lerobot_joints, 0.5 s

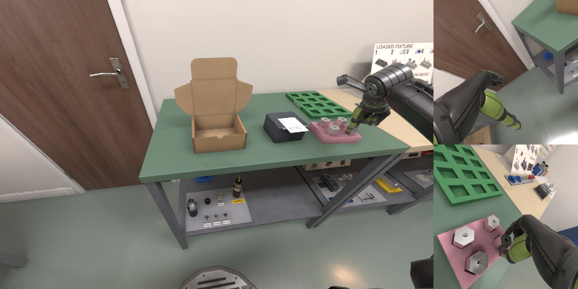R joints 92 73 -74 82 52 -95 67, 485 -587 915, 0 0 -100, 41 -91 0, 14, tips 16 27 124, 16 68 125, 7 45 63, -10 43 56, -22 42 51. L joints -16 77 73 125 95 -110 24, 280 422 1004, 0 0 -100, -100 0 0, 96, tips 15 12 123, 21 -106 124, 4 -106 125, -13 -107 122, -28 -104 102. Torso joints 256. Base. Head -8 41. Camera 103 -12 1233, 74 -10 -66, -14 -99 0
{"right_j1.pos": 91.8, "right_j2.pos": 73.4, "right_j3.pos": -74.1, "right_j4.pos": 81.6, "right_j5.pos": 52.5, "right_j6.pos": -94.5, "right_j7.pos": 66.9, "right_grip.pos": 15, "right_thumb_x.pos": 15.6, "right_thumb_y.pos": 27.1, "right_thumb_z.pos": 124.0, "right_index_x.pos": 15.7, "right_index_y.pos": 67.6, "right_index_z.pos": 125.3, "right_middle_x.pos": 6.6, "right_middle_y.pos": 44.7, "right_middle_z.pos": 63.1, "right_ring_x.pos": -9.9, "right_ring_y.pos": 43.2, "right_ring_z.pos": 56.0, "right_little_x.pos": -22.0, "right_little_y.pos": 42.2, "right_little_z.pos": 50.8, "left_j1.pos": -15.8, "left_j2.pos": 77.0, "left_j3.pos": 72.8, "left_j4.pos": 125.2, "left_j5.pos": 94.8, "left_j6.pos": -110.2, "left_j7.pos": 24.3, "left_grip.pos": 100, "left_thumb_x.pos": 15.0, "left_thumb_y.pos": 12.0, "left_thumb_z.pos": 123.1, "left_index_x.pos": 21.1, "left_index_y.pos": -105.7, "left_index_z.pos": 124.2, "left_middle_x.pos": 4.0, "left_middle_y.pos": -106.2, "left_middle_z.pos": 125.3, "left_ring_x.pos": -12.6, "left_ring_y.pos": -106.9, "left_ring_z.pos": 121.5, "left_little_x.pos": -28.2, "left_little_y.pos": -104.4, "left_little_z.pos": 102.2, "t1.pos": 256.2, "forward.pos": 0.0, "left.pos": 0.0, "turn_left.pos": 0.0, "pan.pos": -7.8, "tilt.pos": 41.3}

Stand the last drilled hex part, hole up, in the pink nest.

{"right_j1.pos": 91.0, "right_j2.pos": 73.5, "right_j3.pos": -74.1, "right_j4.pos": 81.8, "right_j5.pos": 52.5, "right_j6.pos": -93.9, "right_j7.pos": 67.2, "right_grip.pos": 0, "right_thumb_x.pos": 18.0, "right_thumb_y.pos": 55.0, "right_thumb_z.pos": 114.1, "right_index_x.pos": 19.5, "right_index_y.pos": 40.2, "right_index_z.pos": 115.1, "right_middle_x.pos": 6.6, "right_middle_y.pos": 44.8, "right_middle_z.pos": 63.0, "right_ring_x.pos": -10.1, "right_ring_y.pos": 42.6, "right_ring_z.pos": 55.8, "right_little_x.pos": -21.5, "right_little_y.pos": 41.8, "right_little_z.pos": 51.1, "left_j1.pos": -15.8, "left_j2.pos": 77.0, "left_j3.pos": 72.8, "left_j4.pos": 125.2, "left_j5.pos": 94.8, "left_j6.pos": -110.2, "left_j7.pos": 24.3, "left_grip.pos": 100, "left_thumb_x.pos": 15.0, "left_thumb_y.pos": 12.0, "left_thumb_z.pos": 123.1, "left_index_x.pos": 21.1, "left_index_y.pos": -105.7, "left_index_z.pos": 124.2, "left_middle_x.pos": 4.0, "left_middle_y.pos": -106.2, "left_middle_z.pos": 125.3, "left_ring_x.pos": -12.6, "left_ring_y.pos": -106.9, "left_ring_z.pos": 121.5, "left_little_x.pos": -28.2, "left_little_y.pos": -104.4, "left_little_z.pos": 102.2, "t1.pos": 256.2, "forward.pos": 0.0, "left.pos": -0.1, "turn_left.pos": 0.0, "pan.pos": -7.8, "tilt.pos": 41.3}
